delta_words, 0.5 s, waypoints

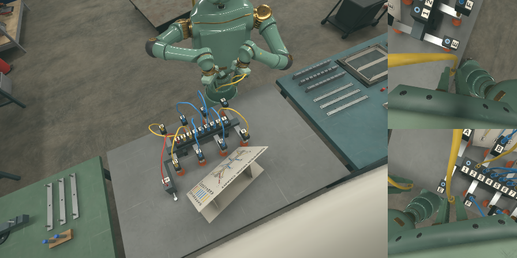R 13 811 695, 20 97 -11, -47 -1 -88, 15. L 133 865 779, -27 95 -15, -51 -1 86, 15. Base. Camera 1087, -11 87 48, 99 13 0

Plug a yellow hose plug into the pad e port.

R right 18 down 33 away 27 tipnear 12 cw 28 tipright 13 close 15 L left 36 up 4 near 118 tipnear 7 cw 13 tipleft 15 close 15 B500500500
